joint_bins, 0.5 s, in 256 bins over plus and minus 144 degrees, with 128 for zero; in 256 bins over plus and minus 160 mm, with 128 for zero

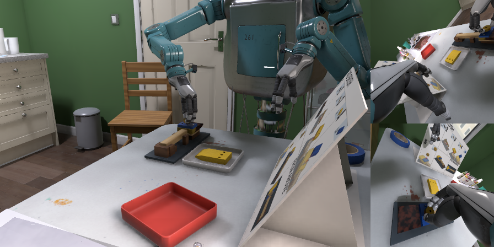R joints 71 33 -86 95 68 -44 -2, 491 -52 820, 0 0 -100, 44 90 0, 19, tips 15 31 124, 21 64 125, 4 65 125. L joints 8 25 -10 143 13 -101 26, 388 232 891, 0 0 -100, -100 0 0, 96, tips 15 12 123, 21 -106 124, 4 -106 125. Torso joints 291. Base. Camera 1188 586 1098, -70 -65 -30, -68 73 -2

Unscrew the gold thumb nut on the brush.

129 122 131 112 153 115 81 11 129 130 127 128 126 127 128 127 128 128 128 128 128 128 128 128 255 128 128 128 128 128 128 128 128 128 128 128 128 128
